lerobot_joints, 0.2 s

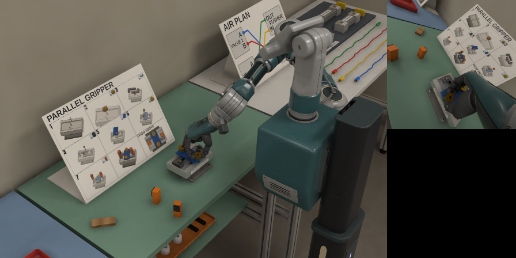R joints 104 44 -117 137 46 -57 77, 406 -22 75, -1 0 -100, 85 53 -1, 17, tips 15 31 124, 24 62 125, 6 63 125, -10 43 56, -22 42 51. Torso joints 624. Base. Camera -443 1046 1162, 51 -63 -59, -78 -63 0
{"j1.pos": 104.0, "j2.pos": 44.0, "j3.pos": -117.0, "j4.pos": 136.8, "j5.pos": 46.5, "j6.pos": -56.9, "j7.pos": 76.7, "grip.pos": 18, "thumb_x.pos": 14.9, "thumb_y.pos": 30.6, "thumb_z.pos": 123.9, "index_x.pos": 24.1, "index_y.pos": 62.5, "index_z.pos": 125.1, "middle_x.pos": 6.3, "middle_y.pos": 62.7, "middle_z.pos": 125.2, "ring_x.pos": -9.9, "ring_y.pos": 42.7, "ring_z.pos": 56.0, "little_x.pos": -22.0, "little_y.pos": 42.0, "little_z.pos": 50.6, "t1.pos": 624.2, "forward.pos": 0.0, "left.pos": 0.0, "turn_left.pos": 0.0}

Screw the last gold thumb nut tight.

{"j1.pos": 100.0, "j2.pos": 34.9, "j3.pos": -112.3, "j4.pos": 137.3, "j5.pos": 46.4, "j6.pos": -80.6, "j7.pos": 105.5, "grip.pos": 2, "thumb_x.pos": 17.9, "thumb_y.pos": 54.1, "thumb_z.pos": 115.4, "index_x.pos": 21.7, "index_y.pos": 51.2, "index_z.pos": 121.2, "middle_x.pos": 5.5, "middle_y.pos": 49.5, "middle_z.pos": 119.2, "ring_x.pos": -10.1, "ring_y.pos": 42.7, "ring_z.pos": 55.9, "little_x.pos": -21.4, "little_y.pos": 41.5, "little_z.pos": 50.7, "t1.pos": 625.0, "forward.pos": -0.2, "left.pos": -0.1, "turn_left.pos": 0.0}
